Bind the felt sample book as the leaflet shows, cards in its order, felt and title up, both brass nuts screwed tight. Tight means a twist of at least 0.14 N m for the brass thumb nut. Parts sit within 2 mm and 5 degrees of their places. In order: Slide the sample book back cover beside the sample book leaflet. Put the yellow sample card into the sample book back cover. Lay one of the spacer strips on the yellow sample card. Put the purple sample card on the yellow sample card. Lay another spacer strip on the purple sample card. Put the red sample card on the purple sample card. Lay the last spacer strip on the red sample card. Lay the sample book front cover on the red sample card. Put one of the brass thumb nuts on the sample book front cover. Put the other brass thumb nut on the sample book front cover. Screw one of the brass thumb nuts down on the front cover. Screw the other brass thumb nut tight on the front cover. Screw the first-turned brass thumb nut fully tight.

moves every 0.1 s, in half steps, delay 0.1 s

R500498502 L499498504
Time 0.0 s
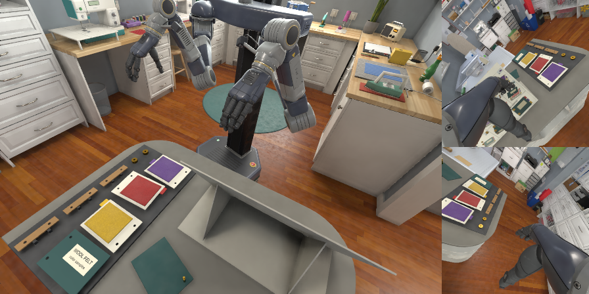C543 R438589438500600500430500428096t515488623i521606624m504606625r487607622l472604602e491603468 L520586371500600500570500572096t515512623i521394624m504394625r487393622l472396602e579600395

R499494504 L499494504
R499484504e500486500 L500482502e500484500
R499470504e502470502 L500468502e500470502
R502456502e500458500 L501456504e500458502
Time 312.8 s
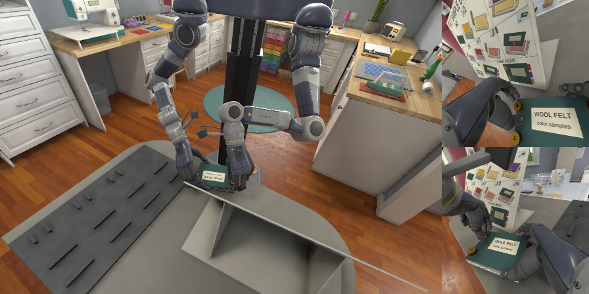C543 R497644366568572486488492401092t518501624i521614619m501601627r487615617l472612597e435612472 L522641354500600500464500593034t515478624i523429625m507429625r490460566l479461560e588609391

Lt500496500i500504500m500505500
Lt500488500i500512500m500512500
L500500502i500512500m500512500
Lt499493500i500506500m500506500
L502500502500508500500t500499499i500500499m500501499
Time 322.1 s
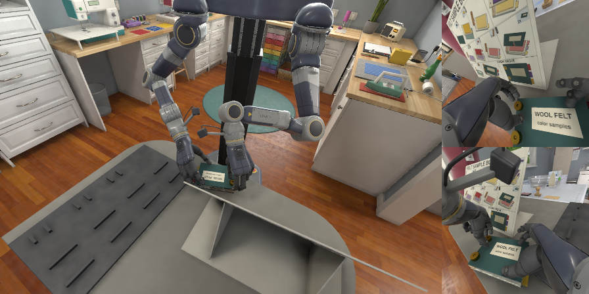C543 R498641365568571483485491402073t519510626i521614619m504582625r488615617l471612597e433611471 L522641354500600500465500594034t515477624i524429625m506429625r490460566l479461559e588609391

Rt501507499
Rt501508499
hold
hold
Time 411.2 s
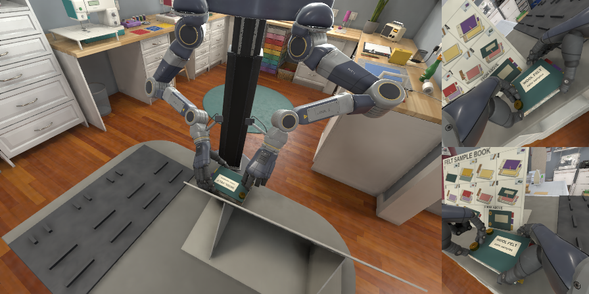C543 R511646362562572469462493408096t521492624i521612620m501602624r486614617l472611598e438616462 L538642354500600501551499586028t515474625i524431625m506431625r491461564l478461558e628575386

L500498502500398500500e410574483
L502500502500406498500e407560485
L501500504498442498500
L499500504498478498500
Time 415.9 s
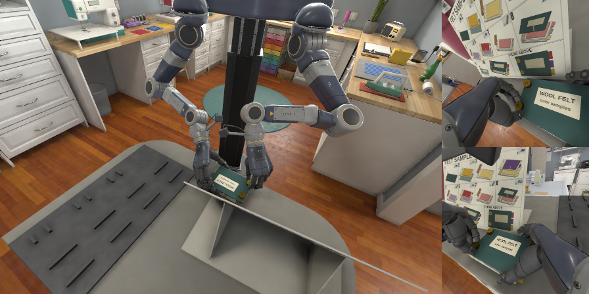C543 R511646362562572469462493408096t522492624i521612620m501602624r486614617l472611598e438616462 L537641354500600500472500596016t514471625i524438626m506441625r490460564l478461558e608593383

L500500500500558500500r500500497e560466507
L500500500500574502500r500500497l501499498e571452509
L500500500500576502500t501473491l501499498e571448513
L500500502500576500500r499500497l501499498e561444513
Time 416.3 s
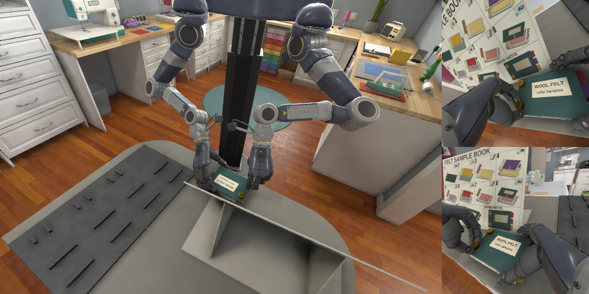C543 R511646362562572468461493408096t522492624i521612620m501602624r486614617l471611598e438616462 L537641354500600500514500599015t517471625i524438626m505443624r491460561l478460555e618586384

L498500502500574500500r499500497l500499498e550436507
L497502504500574500500l500499498e537426499
L497502506500570502500t499475491i498515495m500506497r500499498l500499498e522418490
L497502506500544502500e508444491
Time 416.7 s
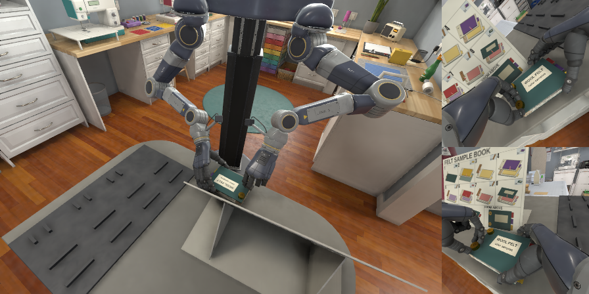C543 R511646362562572468461493408096t521492624i521612620m501602624r486614617l471611598e438616462 L538641353501600500564500577014t519470625i524437626m505444624r490460558l477459552e629572385

Lt498477492i498515495m501505497r500498499e501482496
L497502506500504500500t498477492
Ll501500499
Lr499498500
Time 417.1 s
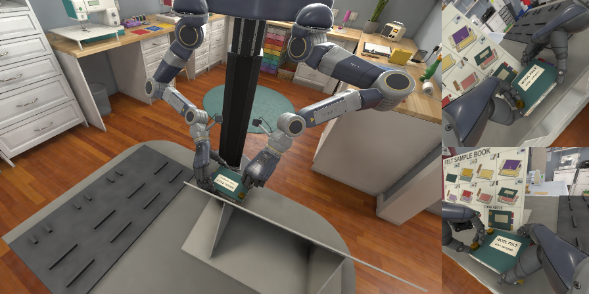C543 R511646362562572469462493408096t521492624i521612620m501602624r486614617l471611598e438616462 L538641353500600499573501568014t519469625i524436626m506444623r491459556l477458551e630565384

hold
L495500505t498484495i498510497m500500499r499499502l502501501
L495498505502494500500t497498498i499500498m500491501r500501505l502502505
L497500506502460500500t497507499i499493499m500485502r500501509l501501506
L497500506500422500500t497509499m500485502r500501508l502502506e472596509
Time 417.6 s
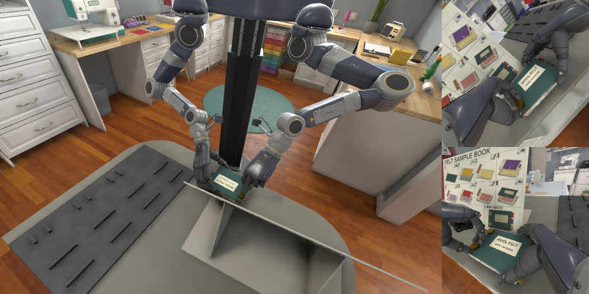C543 R511646362562572469462493408096t521492624i521612620m501602624r486614617l471611598e438616462 L538642353500600501565500576019t516470624i524434625m506438624r490459561l477460556e630570385

L498498502500402500500t499508500e443600497
L498496500498398500500l501501502e421586487
L500498500498398498500e408574483
L502498502498404498500e405560484
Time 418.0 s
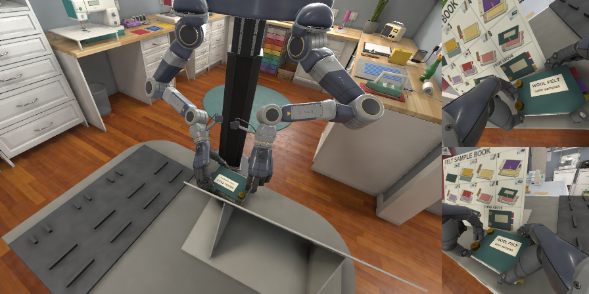C543 R511646362562572469462493408096t521492624i521612620m501602624r486614617l471611598e438616462 L537641354499600500498500600034t515478624i523429625m506429625r491460566l478461560e616588384

L501500504498438500500e437536490
L502498502498476500500
hold
L502498502500498500500
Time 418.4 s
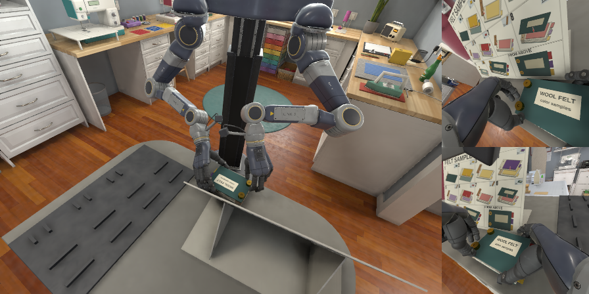C543 R511646362562572469462493408096t521492624i521612620m501602624r486614617l471611598e438616462 L537641354499600500472500596034t515478624i523429625m506428625r491460566l478461560e608593383

Lt500497500i500504500m500504500
L500500500t500489500i500512500m500511500
L498500498t500489500m500511500
Lt500490500i500506500m500505500
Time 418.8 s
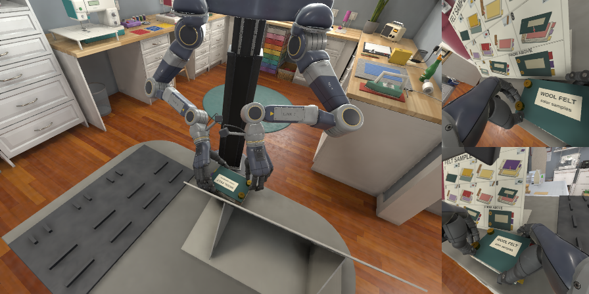C543 R511646362562572469462493408096t521492624i521612620m501602624r486614617l471611598e438616462 L537641354499600500471500596022t515473624i523437626m506435625r491460566l478461560e608593383

L500502500500504500500t501495500i500504499m500504500
L500502500500526500500t501493499i500504499
L500502498500550500500t501493498i500505498m500502499
L500502498500560500500t502482495i499510497m500505497r500500498l501499498e559462509
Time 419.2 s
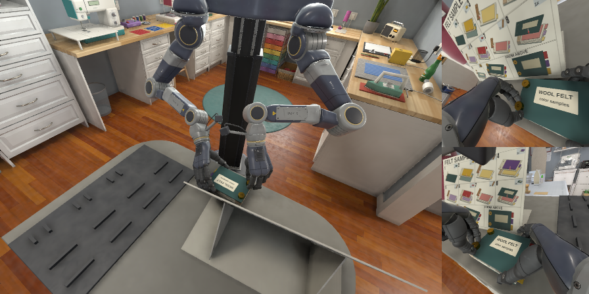C543 R511646362562572469462493408096t521492624i521612620m501602624r486614617l471611598e438616462 L537641354500600500484500599017t515472625i524439626m506441625r491460566l478461560e610592383

L500502500498562500500t499493498i499503499m501501499r499500500l501500500e559456509
L500500502498564500500t498484496i498508498m500505499r500500498l501500499e557454511
L500500502500564500500t498475492i498513496m500509497r500500497l501499497e551452510
L498502502500564500500t498470489i498516494m500510495l501499497e544446506
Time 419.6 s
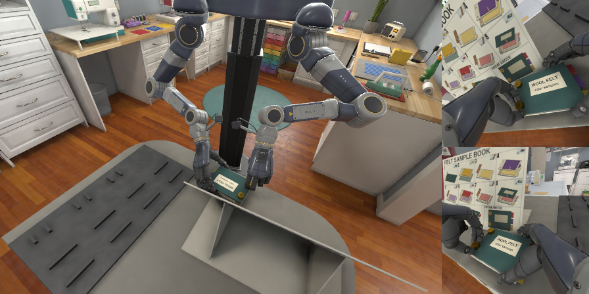C543 R511646362562572468461493408096t521492624i521612620m501602624r486614617l471611598e438616462 L537641353500600500535500594016t521471625i524438626m506443625r490460564l478461558e625580385

L497502504500560502500r500500497e534444502
L497500506500538502500r500500497l501499498
L497500506l501499498
Li497516495r499500497l501499498
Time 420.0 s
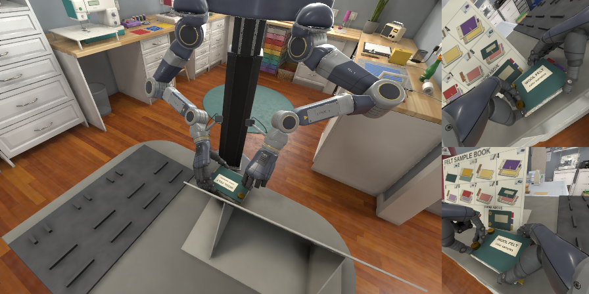C543 R511646362562572469461493408096t521492624i521612620m501602624r486614617l471611598e438616462 L537641353500600499560501580014t523470625i525437626m506444624r491460561l478460555e629573385

Lr499500497l500499498
hold
Lt495480493i497510496m499503498r500500501l501501500
L499500506502494500500t494495498i498499499m500493501r500500505l501501504
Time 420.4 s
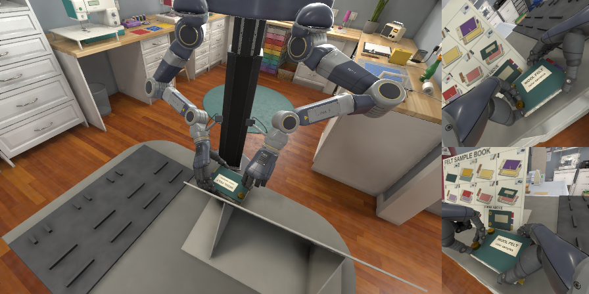C543 R511646362562572469462493408096t521492624i521612620m501602624r486614617l471611598e438616462 L537641353500600499560501580015t522470625i525438626m506443624r490460558l477459553e630572386

L499498504502466500500t493506499i499492499m500486501r500501506l501501505
L500498502500434500500t494508500i499492500m501487502r500500505l501501504e460564497
L500498502500418498500i500494500r500499504l502501503e439568489
L500498502500416498500e426564484
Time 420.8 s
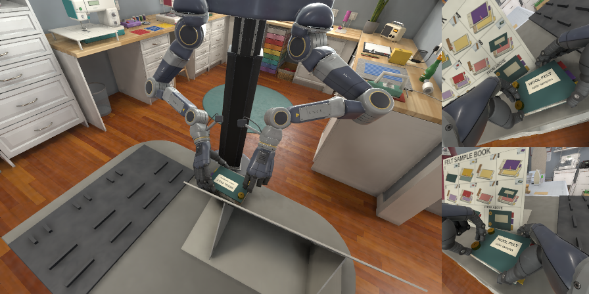C543 R511646362562572469462493408096t521492624i521612620m501602624r486614617l471611598e438616462 L537641354499600500532500595030t515475624i524430625m506430625r490461565l478460558e626580386

L500500500498414500500m500499500l501500501e419556485
L502500502498420500500e421548487
L502498502500450498500
L502498502500482498500
